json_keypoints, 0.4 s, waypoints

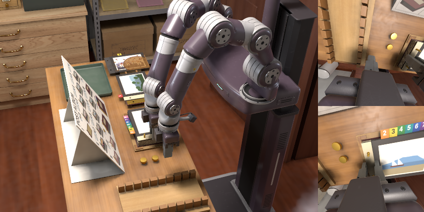R 411 81 912, -2 0 -100, -5 -100 0, 23. L 419 247 967, -1 -1 -100, -6 -100 1, 0. Base. Camera 842 1343 2129, -26 -73 -63, -95 32 2
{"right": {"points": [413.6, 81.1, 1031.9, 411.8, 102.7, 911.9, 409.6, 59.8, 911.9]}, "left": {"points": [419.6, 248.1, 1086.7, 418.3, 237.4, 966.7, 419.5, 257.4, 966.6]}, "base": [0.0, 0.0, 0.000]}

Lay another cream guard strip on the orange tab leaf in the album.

{"right": {"points": [413.9, 80.8, 1032.1, 412.2, 110.4, 912.2, 409.4, 52.5, 912.0]}, "left": {"points": [420.0, 247.1, 1086.6, 418.3, 235.9, 966.6, 419.6, 259.1, 966.6]}, "base": [0.2, 0.0, 0.000]}
